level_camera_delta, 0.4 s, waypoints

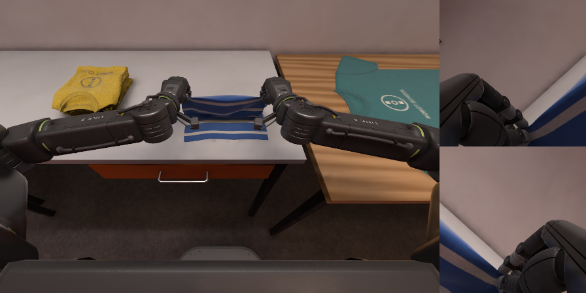R 135 335 427, -7 78 63, -8 -63 77, 0, tips 14 33 104, 19 44 106, 4 44 106, -10 38 102, -24 40 92. L -100 335 429, 8 78 62, -10 63 -77, 0, tips 14 -32 105, 19 -42 105, 4 -42 105, -11 -38 102, -23 -40 92. Base. Head 0 54. Camera 1271, 0 81 58, 100 0 0

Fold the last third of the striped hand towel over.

R500506490502500500500t501515494i498489496m500495497r500500500l500500500 L500506490502500500500t501485493i498510496m500504498r500500501l500500500
